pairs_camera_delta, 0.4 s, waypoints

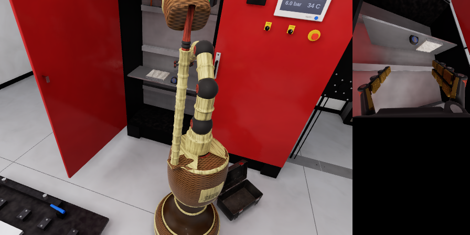R 55 -451 1861, -14 -6 99, -99 1 -14, 120. Camera 1817, 7 -81 -58

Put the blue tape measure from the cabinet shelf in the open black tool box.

position x=-7 y=+83 z=+58
